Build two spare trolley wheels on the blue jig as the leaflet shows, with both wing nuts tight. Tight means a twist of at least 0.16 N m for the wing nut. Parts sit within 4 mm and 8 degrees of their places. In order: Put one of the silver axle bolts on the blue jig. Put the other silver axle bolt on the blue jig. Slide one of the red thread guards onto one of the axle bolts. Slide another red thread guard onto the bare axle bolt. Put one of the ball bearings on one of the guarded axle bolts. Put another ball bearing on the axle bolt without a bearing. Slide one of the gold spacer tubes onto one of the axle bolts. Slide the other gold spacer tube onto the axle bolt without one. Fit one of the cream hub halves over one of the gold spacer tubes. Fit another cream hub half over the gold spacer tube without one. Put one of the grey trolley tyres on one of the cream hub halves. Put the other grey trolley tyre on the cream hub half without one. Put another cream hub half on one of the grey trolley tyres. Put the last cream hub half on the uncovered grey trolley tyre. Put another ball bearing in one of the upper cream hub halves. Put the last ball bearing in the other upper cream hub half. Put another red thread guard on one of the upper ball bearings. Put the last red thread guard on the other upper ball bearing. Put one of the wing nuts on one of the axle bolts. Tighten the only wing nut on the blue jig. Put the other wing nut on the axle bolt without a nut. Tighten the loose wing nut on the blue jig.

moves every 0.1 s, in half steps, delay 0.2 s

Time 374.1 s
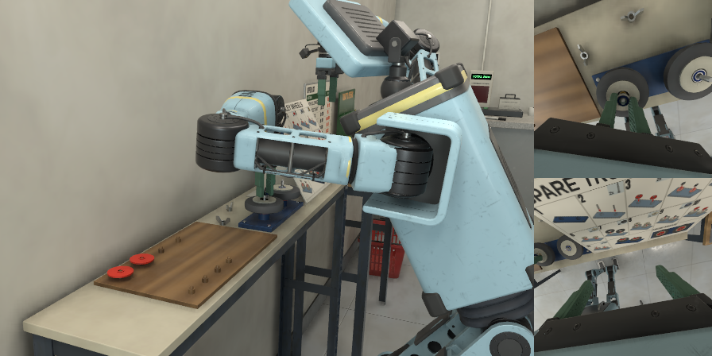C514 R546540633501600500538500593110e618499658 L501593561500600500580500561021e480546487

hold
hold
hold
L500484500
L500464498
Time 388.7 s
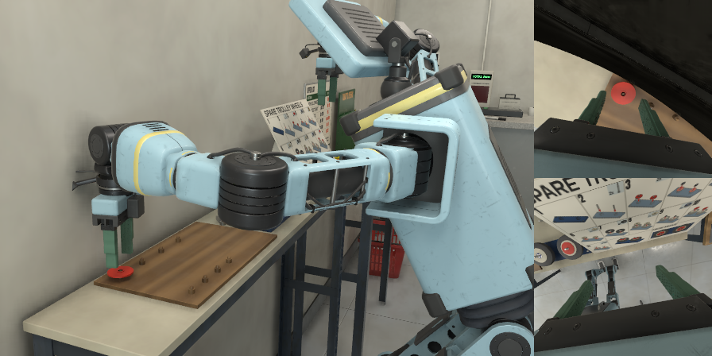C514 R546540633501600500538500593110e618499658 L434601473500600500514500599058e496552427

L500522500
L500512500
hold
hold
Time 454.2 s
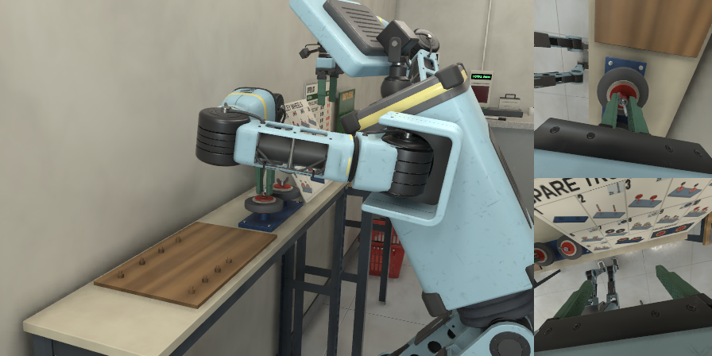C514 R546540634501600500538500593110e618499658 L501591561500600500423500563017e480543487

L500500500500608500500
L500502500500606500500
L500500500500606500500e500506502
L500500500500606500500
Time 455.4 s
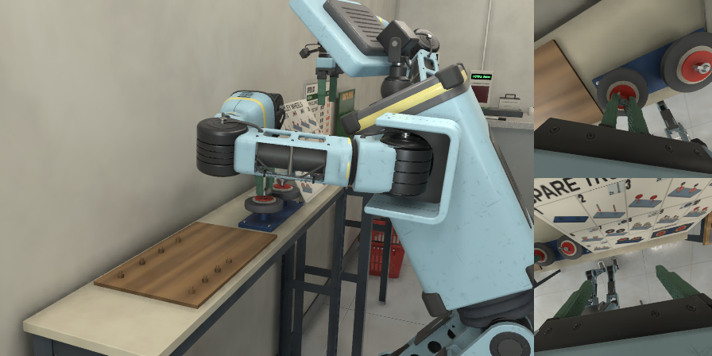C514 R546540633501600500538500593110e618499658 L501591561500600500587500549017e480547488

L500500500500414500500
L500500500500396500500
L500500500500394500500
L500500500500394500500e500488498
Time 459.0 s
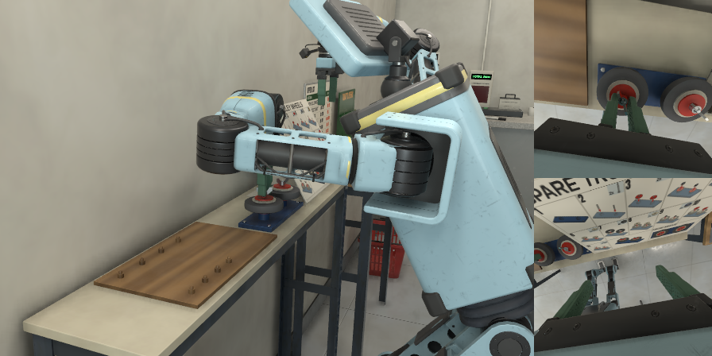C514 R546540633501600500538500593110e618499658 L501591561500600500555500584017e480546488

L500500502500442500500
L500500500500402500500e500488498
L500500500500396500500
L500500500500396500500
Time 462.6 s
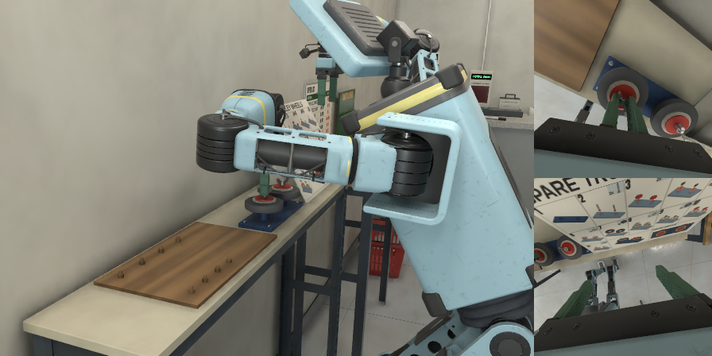C514 R546540633501600500538500593110e618499658 L501591561500600500529500596017e480546488

L500500500500590500528e500500500
L500500500500520500500
L500500500500440500500
L500500500500402500500
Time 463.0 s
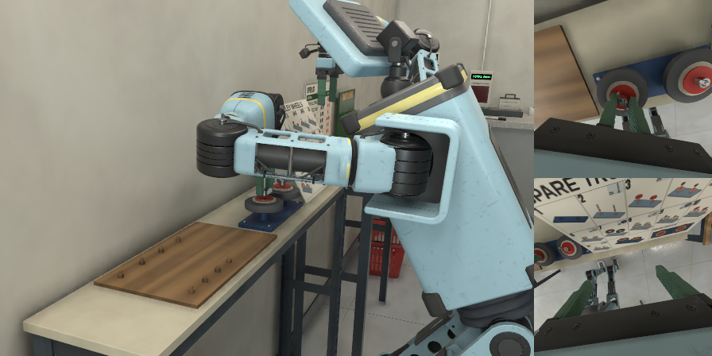C514 R546540633501600500538500593110e618499658 L501591561500600500582500557035e480547488

L500500500500396500500
L500500500500394500500
L500500500500394500500e501484496
L500500500500394500500
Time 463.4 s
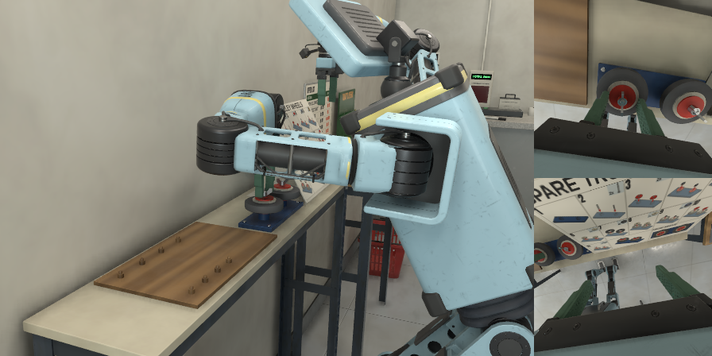C514 R546540633501600500538500593110e618499658 L501591562500600500526500596048e480546488

L500500500500394500500
L500500500500394500500
L500500500500396500500
L500500500500396500500
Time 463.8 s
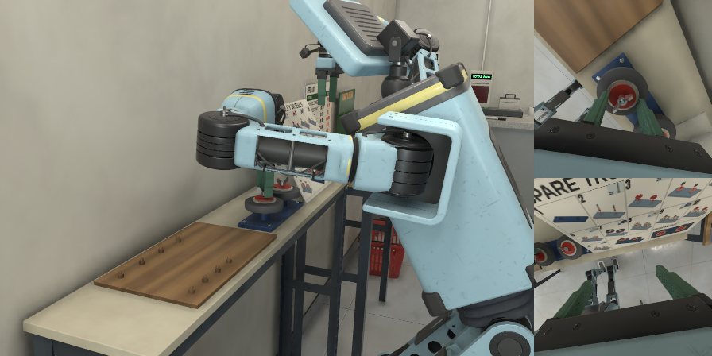C514 R546540633501600500538500593110e618499658 L501591562500600500459500591048e480544488

L500500500500396500500e501486496
L500500500500394500500
L500498500500396500500
L500500500500394500500
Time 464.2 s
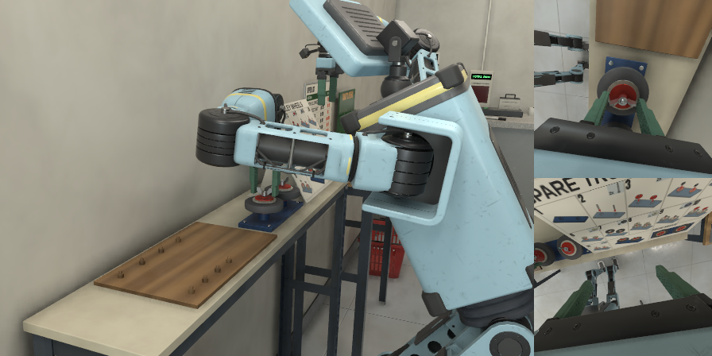C514 R546540634501600500538500593110e618499658 L501591562500600500404500527048e480541487

L500500500500402500468
L500500500500436500500
L500500500500474500500
L500500500
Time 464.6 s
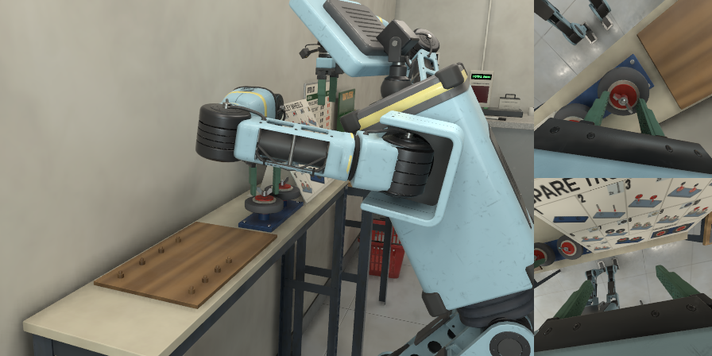C514 R546540633501600500538500593110e618499658 L501591562500600500408500462046e480540487

hold
hold
hold
hold
L500500500500544500500e500500500
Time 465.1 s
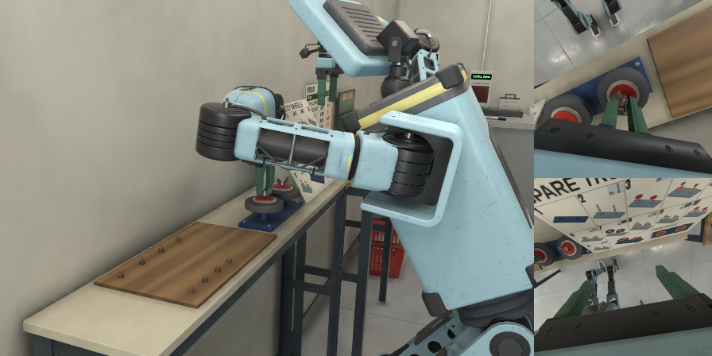C514 R546540633501600500538500593110e618499658 L501591561500600500413500451016e480540487

L500500500500588500500
L500500500500606500500
L500500500502606500500
L500500500502606500500
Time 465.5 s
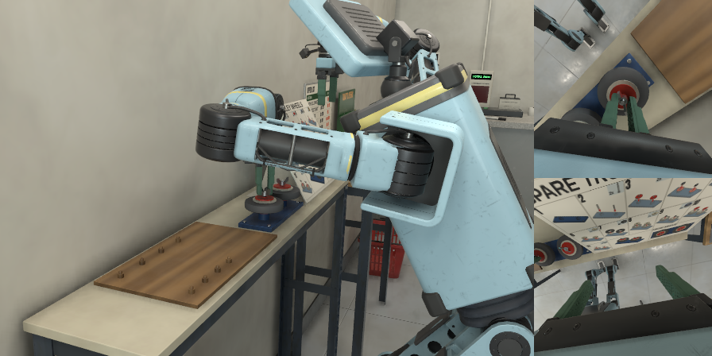C514 R546540634501600500538500593110e618499658 L501591561500600500401500490017e480540487

L500500500500606500500e500506502
L500500500500606500500
L500500500500606500500
L500500500500606500500
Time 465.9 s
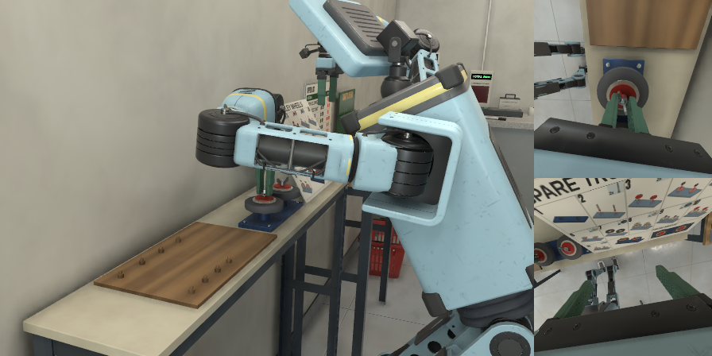C514 R546540634501600500538500593110e618499658 L501591561500600500429500570017e480543487

L500500500500606500500
L500500500500606500500e500506502
L500500500500606502500
L500500500500606502500
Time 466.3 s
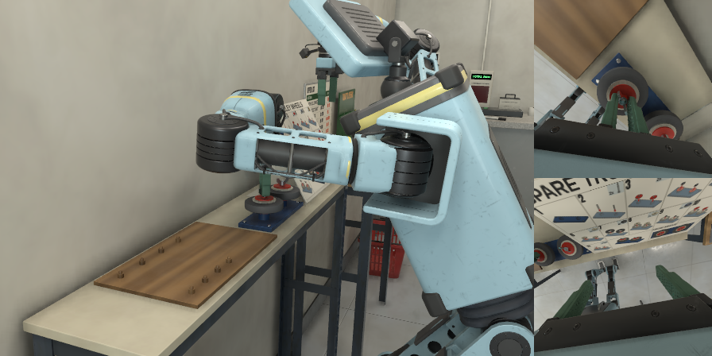C514 R546540633501600500538500593110e618499658 L501591561500600500500500600017e480546488

L500500502500606500500
L500500502500606500500e500502500
L500500500500590500531
L500500500500520500500
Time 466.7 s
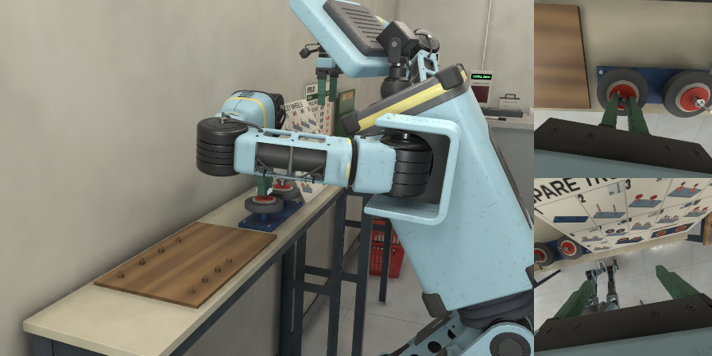C514 R546540633501600500538500593110e618499658 L501591561500600500563500578017e480547488

L500500500500442500500
L500500500500402500500
L500500500500396500500
L500500500500396500500
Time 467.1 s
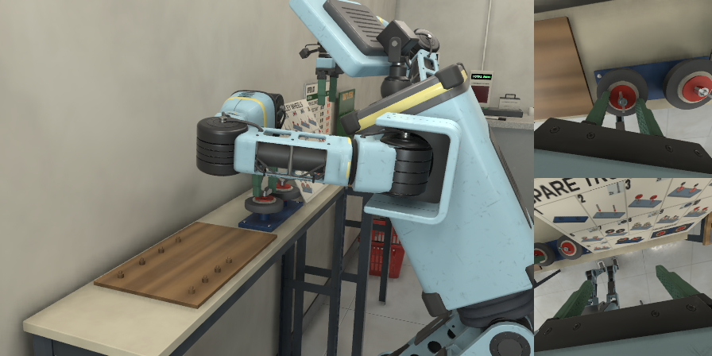C514 R546540634501600500538500593110e618499658 L501591562500600500553500585048e480547488

L500500500500394500500e500488498
L500500500500394500500
L500500500500396500500
L500500500500396498500
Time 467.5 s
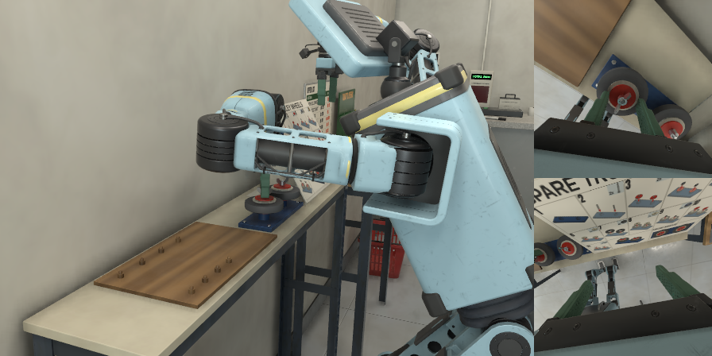C514 R546540634501600500538500593110e618499658 L501591561500600500478500597048e480545488

L500500500500394498500e501488496
L500500500500392500500
L500500500500394502500
L500500500500394500500
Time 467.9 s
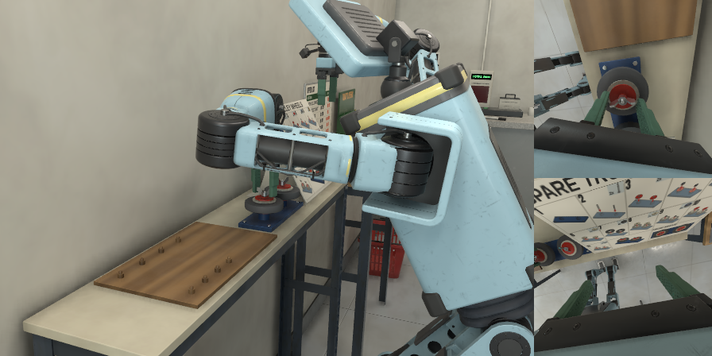C514 R546540633501600500538500593110e618498658 L501591562500600500416500554048e480542487

L500498500502396500500
L500500500500396500500e502486500
L500500500500402500469
L500500500500436500500
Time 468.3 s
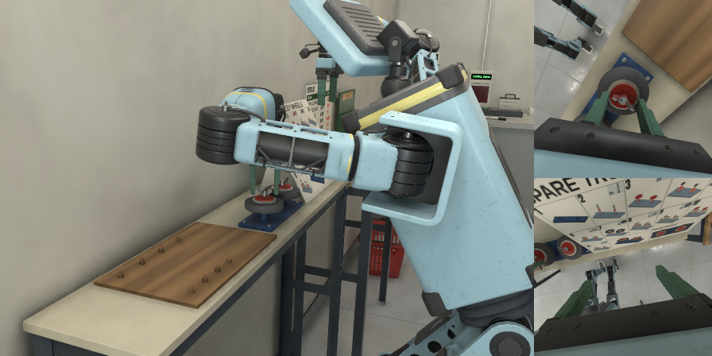C514 R546540634501600500538500593110e618499658 L501591561500600500401500488048e480541487

L500500500500474500500
L500500500500494500500
L500500500
hold
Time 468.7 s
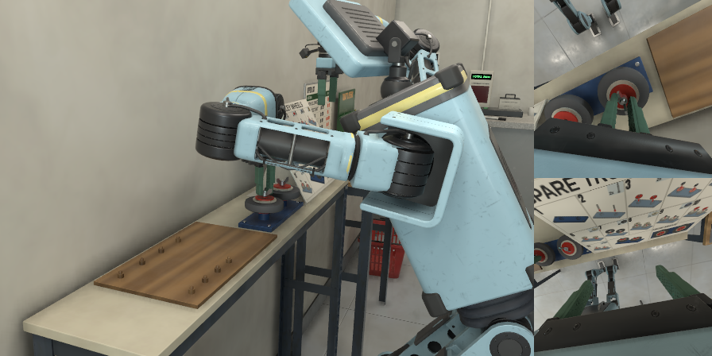C514 R546540633501600500538500593110e618499658 L501591562500600500413500451017e480540487

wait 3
L500500500500544500500
L500500500500588500500
L500500500500606500500e500506502
L500500500500606500500
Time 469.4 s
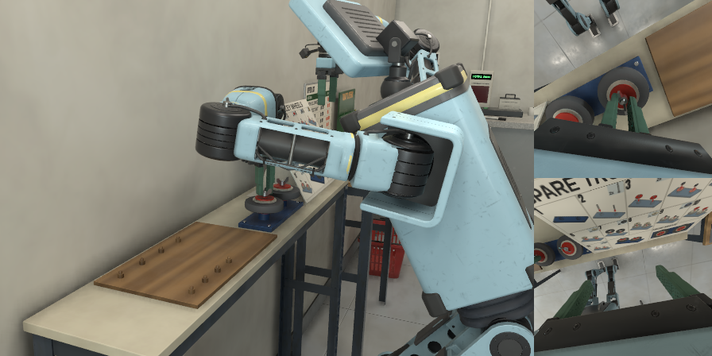C514 R546540633501600500538500593110e618499658 L501591561500600500404500471017e480541487

L500500500500606500500
L500500500500606500500
L500500500500606500500
L500500500500606500500
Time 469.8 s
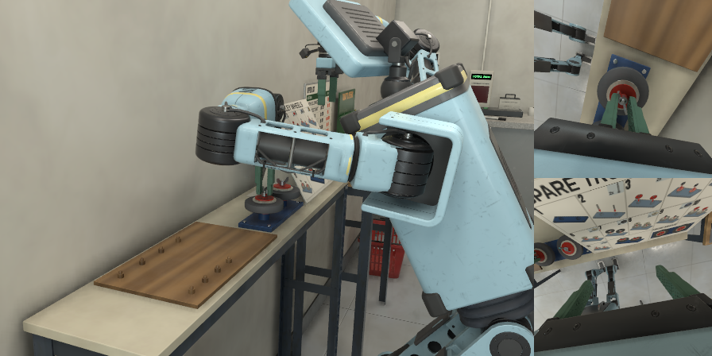C514 R546540634501600500538500593110e618499658 L501591561500600500408500538017e480542487

L500500500500606500497e500502500
L500500500500606500492
L500500502500608500500
L500500502500606500500
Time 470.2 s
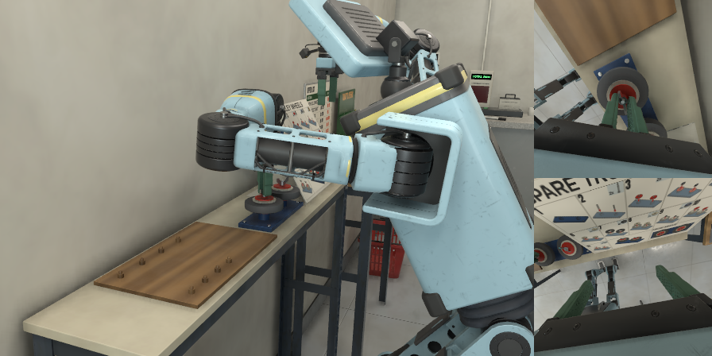C514 R546540633501600500538500593110e618498658 L501591561500600500470500596014e480544487

L500500500500606500500
L500500500500606500514
L500500500500606500503
L500500500500592500526
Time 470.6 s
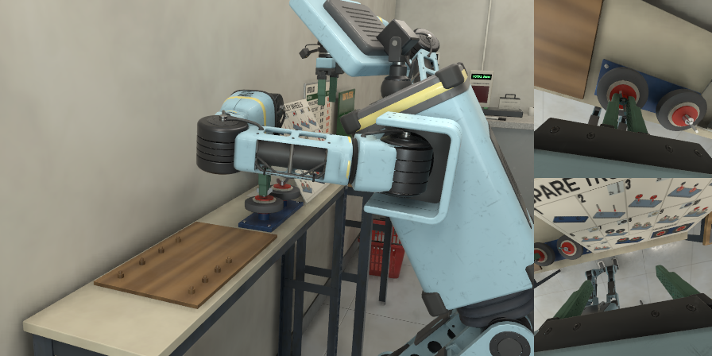C514 R546540633501600500538500593110e618499658 L501591561500600500538500593014e480546488

L500500500500520500500e500496500
L500502500500440500500
L500500500500402500500
L500500500500396500500
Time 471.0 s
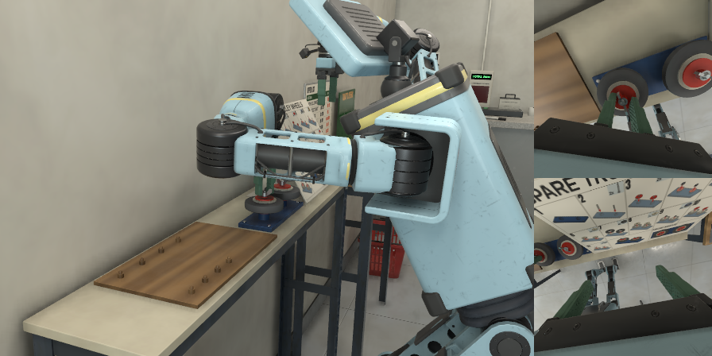C514 R546540633501600500538500593110e618499658 L501591561500600500579500561032e480547488

L500500500500396500500
L500500500500394500500e501484496
L500500500500394500500
L500500500500394500500
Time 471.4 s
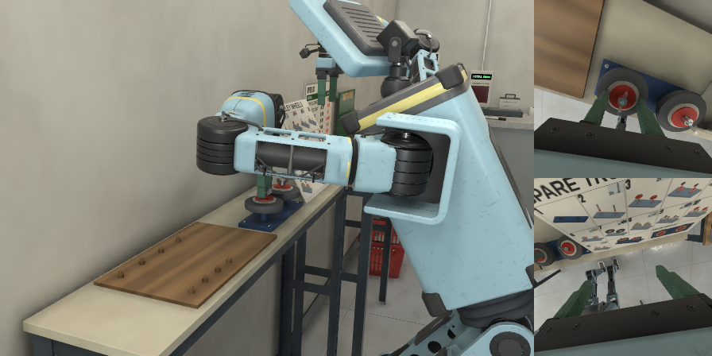C514 R546540633501600500538500593110e618499658 L501591562500600500508500600048e480545488

L500500500500394500500
L500500500500394500500
L500500500500396500500
L500500500500394500500
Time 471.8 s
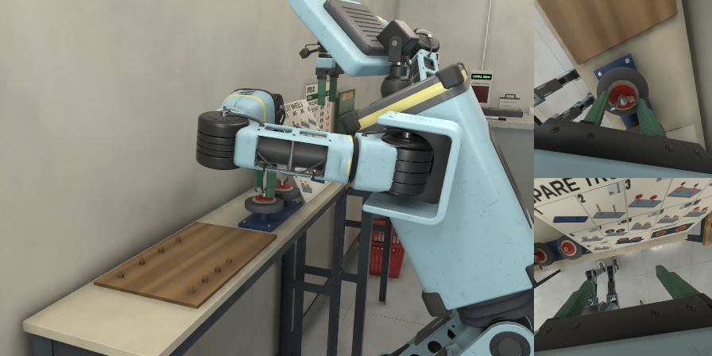C514 R546540634501600500538500593110e618499658 L501591562500600500435500576048e480544487

L500500500500394500500e502486500
L500500500500394500500
L500498500500394500500
L500500500500402500468
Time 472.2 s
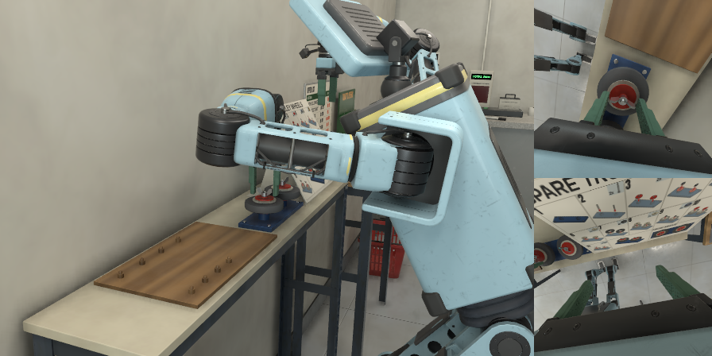C514 R546540633501600500538500593110e618499658 L501591561500600500402500518048e480542487

L500500500500436500500
L500500500500474500500
Le500494498
hold
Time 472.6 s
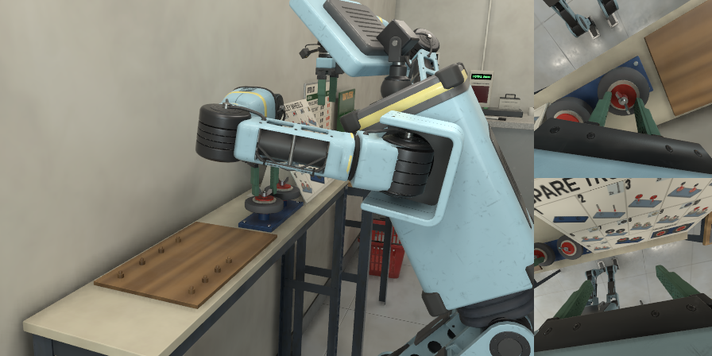C514 R546540633501600500538500593110e618499658 L501591561500600500412500452025e480540487

hold
hold
hold
L500500500500544500500
L500500500500588500500
